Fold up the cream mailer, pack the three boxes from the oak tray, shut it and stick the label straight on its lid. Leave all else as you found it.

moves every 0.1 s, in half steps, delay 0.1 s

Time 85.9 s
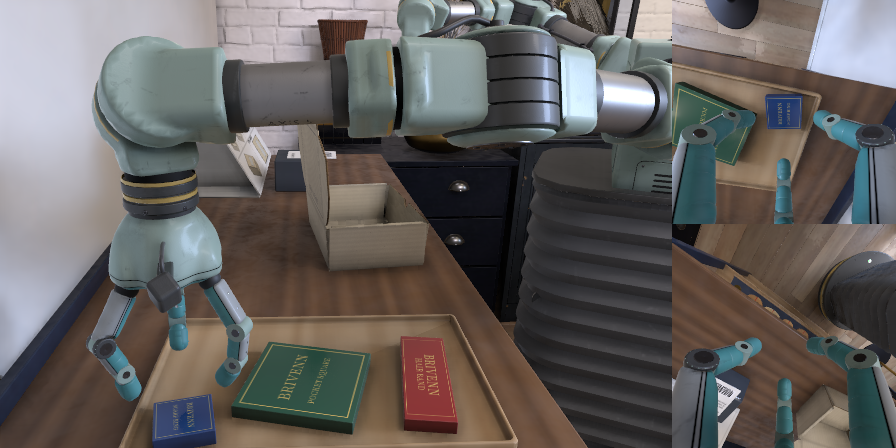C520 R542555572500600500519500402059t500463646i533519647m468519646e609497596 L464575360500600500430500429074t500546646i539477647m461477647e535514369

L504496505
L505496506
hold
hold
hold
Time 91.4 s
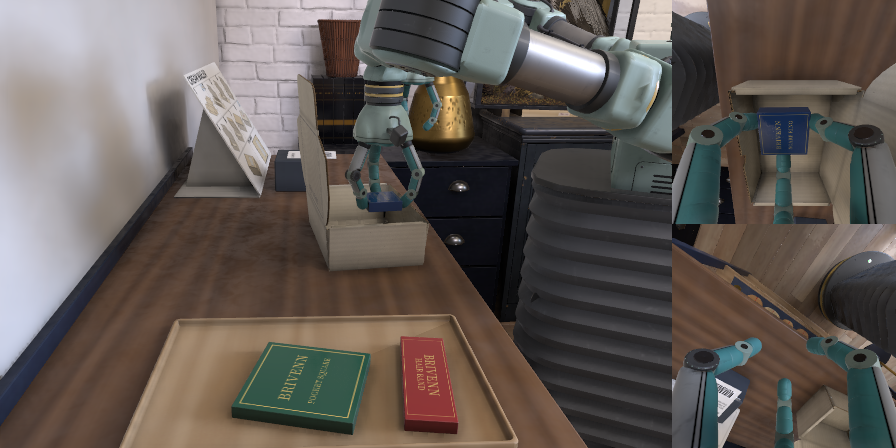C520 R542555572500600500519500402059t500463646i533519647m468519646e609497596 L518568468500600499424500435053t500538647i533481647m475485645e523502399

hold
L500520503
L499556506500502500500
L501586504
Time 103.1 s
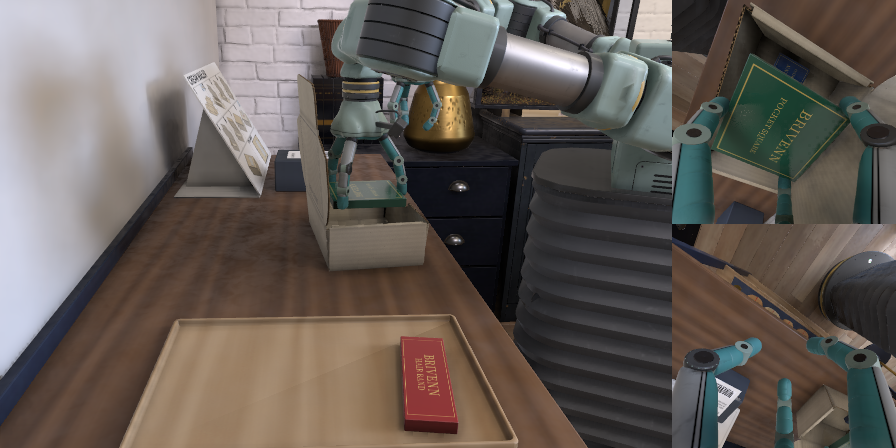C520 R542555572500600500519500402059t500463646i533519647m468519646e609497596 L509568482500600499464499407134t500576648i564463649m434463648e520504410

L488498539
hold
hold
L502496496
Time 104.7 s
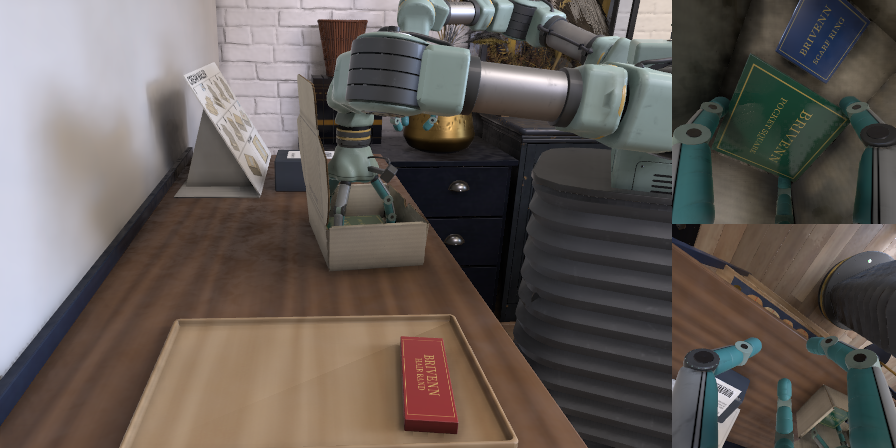C520 R542555572500600500519500402059t500463646i533519647m468519646e609497596 L507589491500600500467500405134t500576648i564463649m434463648e516516422

hold
hold
Lt499491502i493505502m510509503
L503496497
hold
L503498497
L503498497
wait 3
Lt499495501i497502501m505504502
Lt500501500i500500501m500500501
Lt500502500i501499500m499499500
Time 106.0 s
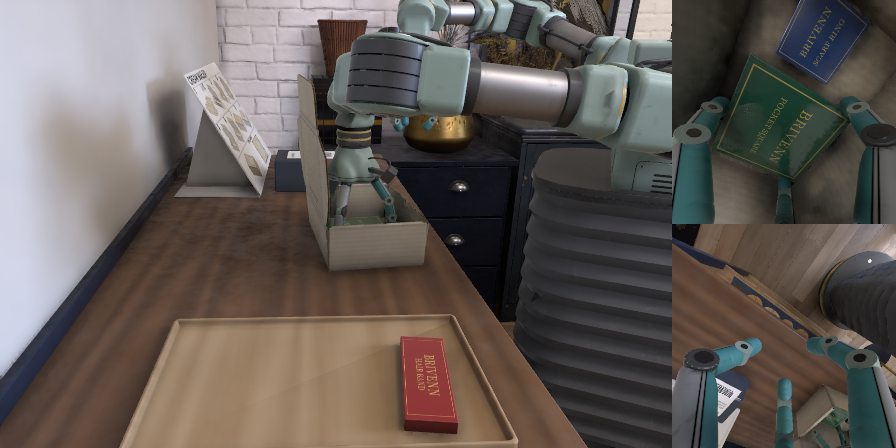C520 R542555572500600500519500402059t500463646i533519647m468519646e609497596 L507589490500600500467500405135t500576647i564463649m434463648e516516422

Lt500503500i502499500m498499500
Lt500502500
hold
Lt500502500i501499500
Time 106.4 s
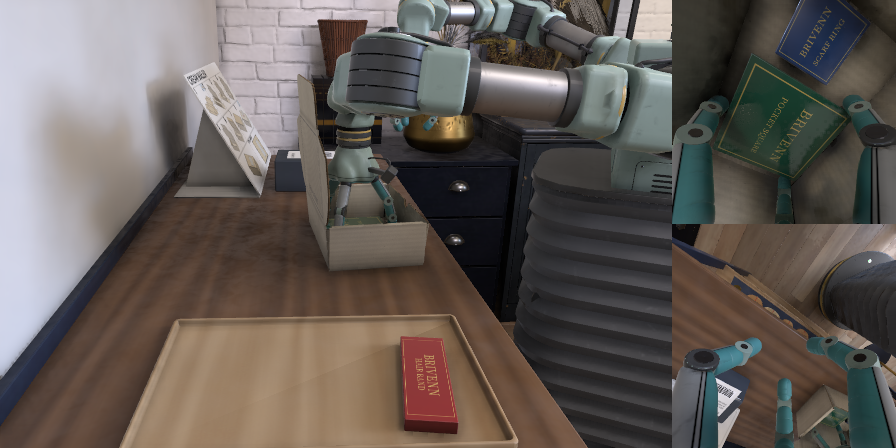C520 R542555572500600500519500402059t500463646i533519647m468519646e609497596 L507589490500600500467500405142t500581647i567461648m431461648e516516422

Li503498499m499499500
Lm498498499
Li503498499
L502488499t500500499i502499499
L502474499i502499499
L502448499
L503426497
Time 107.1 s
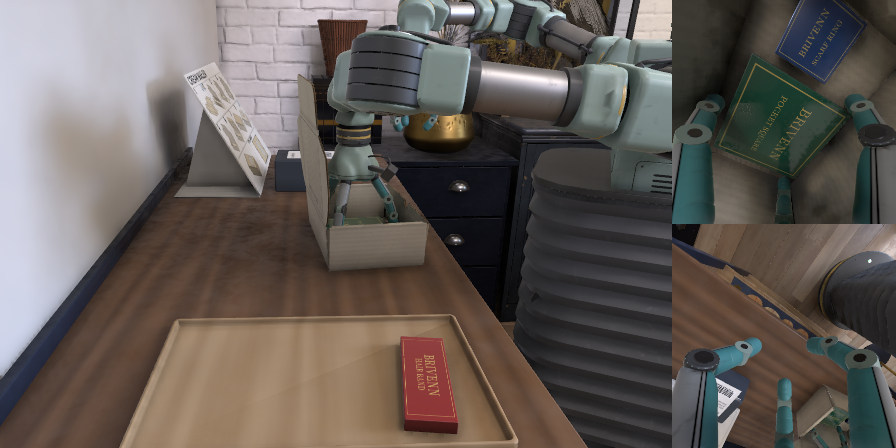C520 R542555572500600500519500402059t500463646i533519647m468519646e609497596 L507587490500600500468500405142t500581647i570460647m429459647e517515422

L502404499
L502392499
L511406470500502500500
L530442418500506500500
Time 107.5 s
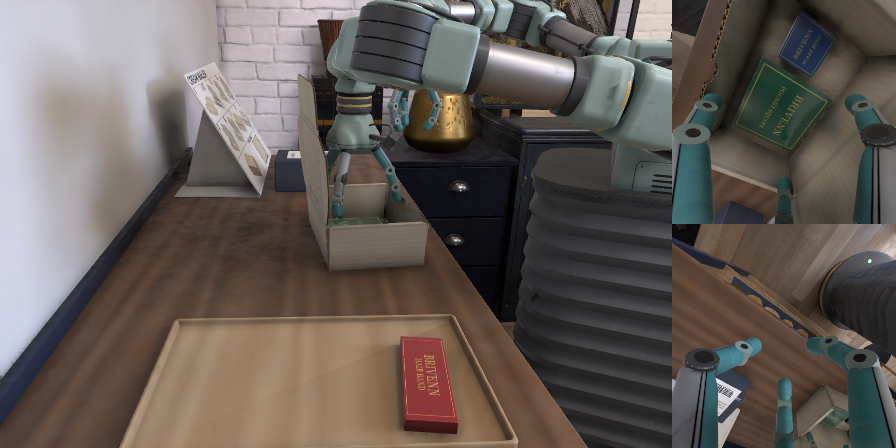C520 R542555572500600500519500402059t500463646i533519647m468519646e609497596 L507572490500600500468500405142t500582646i571459647m429459647e518506421

L546478368500508500500
L554494343500510500500
L556496339499512498500
L554496340499512498500
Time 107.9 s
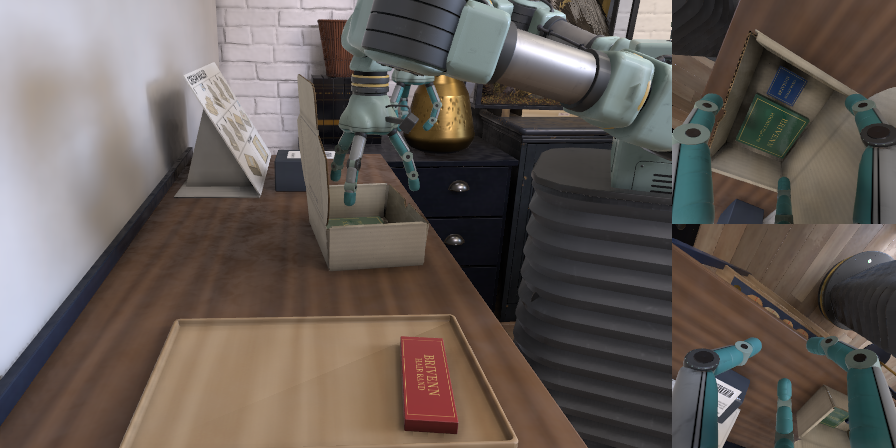C520 R542555572500600500519500402059t500463646i533519647m468519646e609497596 L514565472499600500463500407142t500582646i571459647m429459647e522502401

L547498354499512498500
L533504371499510498500
L519508388499508498500
L511510394499506498500
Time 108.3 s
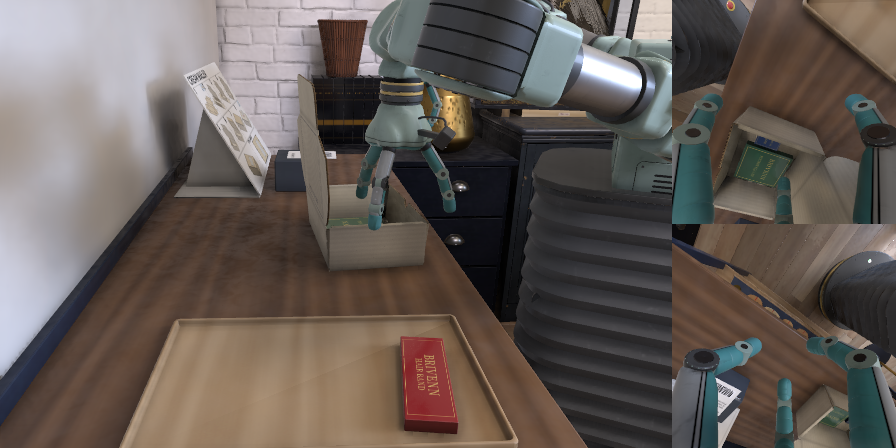C520 R542555572500600500519500402059t500463646i533519647m468519646e609497596 L523565445499600501457500410142t500582646i571459647m429459647e532505375

L506510388499506498500
L500514375498508501500
L494518362498508501500
L490520354498508501500
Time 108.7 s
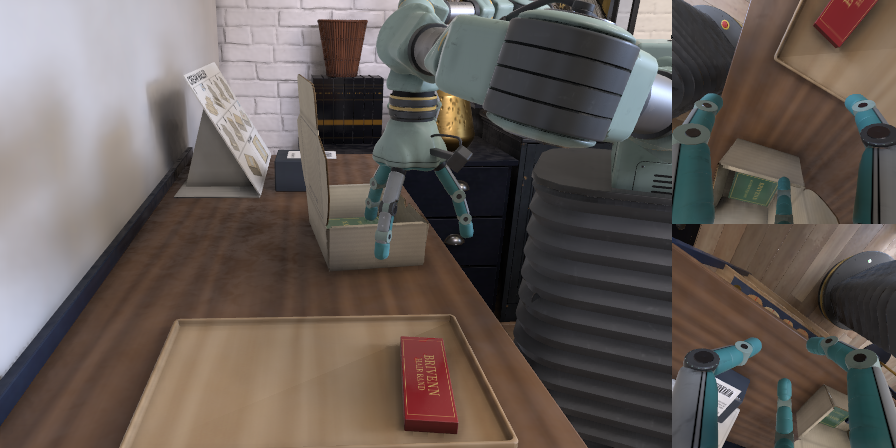C520 R542555572500600500519500402059t500463646i533519647m468519646e609497596 L524567425500600501453501412142t500582646i571459647m429459647e545513357

L489520353499508498500
L489520353497510500500
L488520354497510500500
L488520354497508500500e575560466
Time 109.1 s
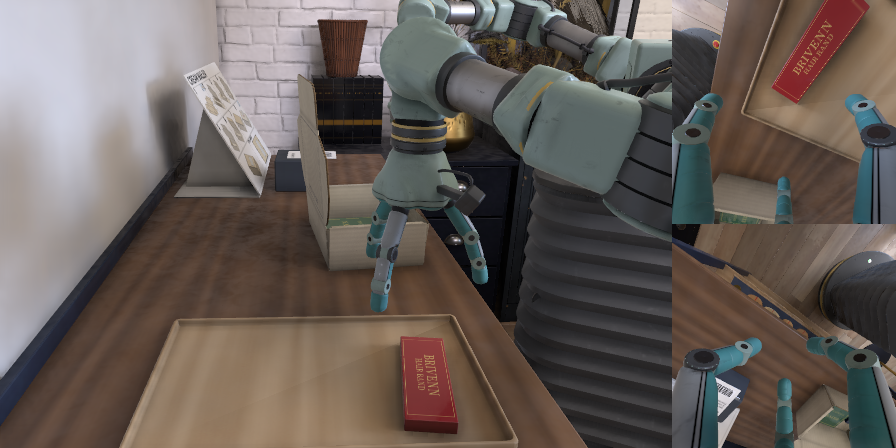C520 R542555572500600500519500402059t500463646i533519647m468519646e609497596 L522572398500600501448501415142t500582646i571459647m429459647e564526343

L492514381497506500500e559546477
L496506430
hold
L500498497
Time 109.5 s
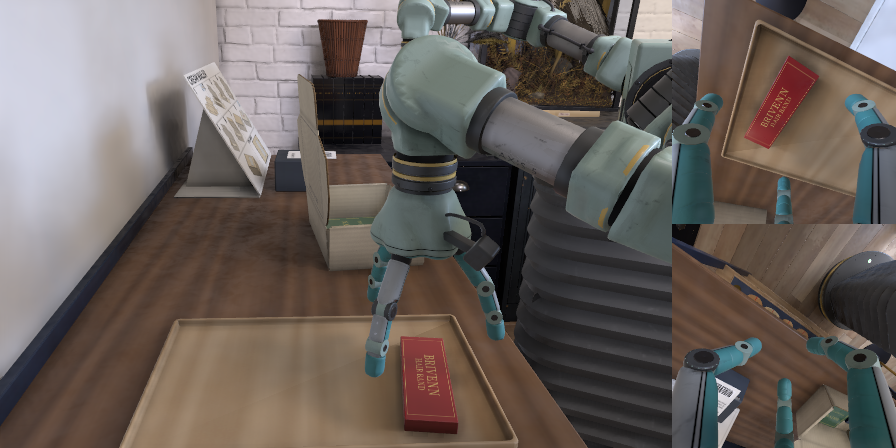C520 R542555572500600500519500402059t500463646i533519647m468519646e609497596 L521575376501600501444501417142t500582646i571459647m429459647e576536337

hold
hold
hold
L503512500t500495501i496502500m503502500
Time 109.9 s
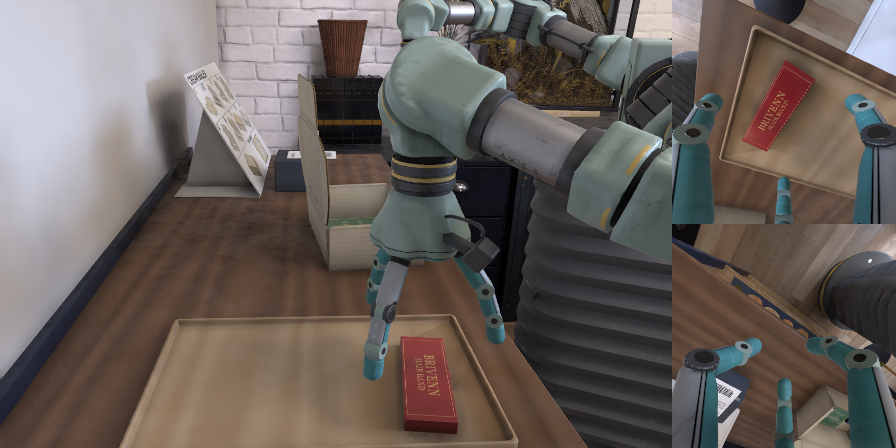C520 R542556572500600500519500402059t500463646i533519647m468519646e609497596 L520575376500600500444500417142t500582646i571459647m429459647e576535337

L503530500t500487501i490506500m510506500
L504544502500502500500t500487500
L504544502t500490499i491505499m509505499
L504542502t500495499i491505499m509505499
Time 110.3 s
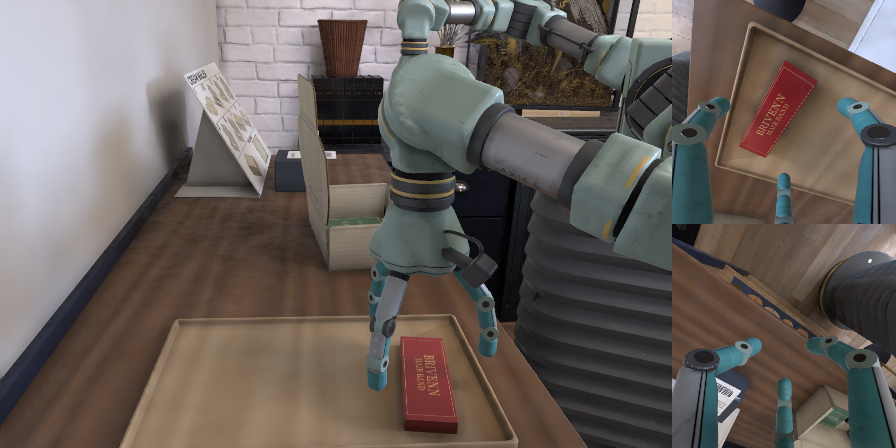C520 R542555572500600500519500402059t500463646i533519647m468519646e609497596 L520580376501600500444500417127t500571647i562464647m438464647e577537337

L503538500t500496500i491505500m509505500
L503528500t500495500i490506500m510506500
L503518500t500494500i495503500m505503500
Lt500493500i496502500m504502500
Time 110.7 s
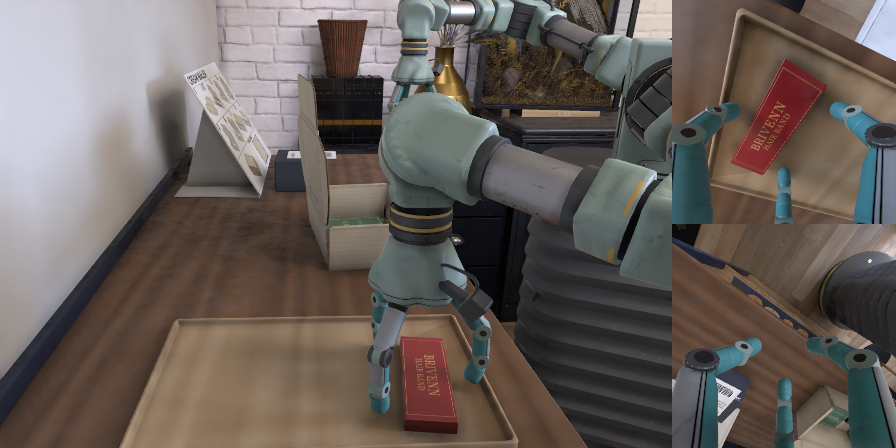C520 R542555572500600500519500402059t500463646i533519647m468519646e609497596 L520588376501600500444500417107t500564647i552470647m448470647e578538337

Lt500492500i497502500m503502500
Lt500502500i496502500m504502500
Lt500499501i490505500m510505500
Lt500498500i499500500m501500500
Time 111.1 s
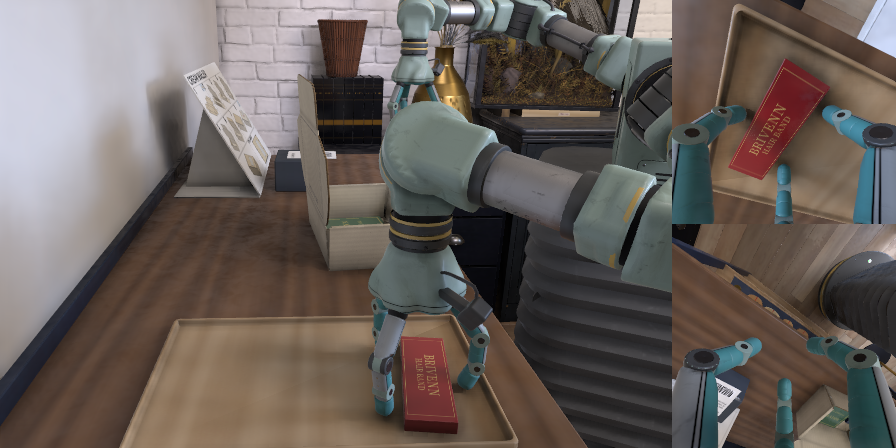C520 R542555572500600500519500402059t500463646i533519647m468519646e609497596 L520589376500600500444500417095t500557647i548473647m452473647e578538337

Lt500498500i501500500
Lt500496500
Lt500498500i502499500m498499500
hold
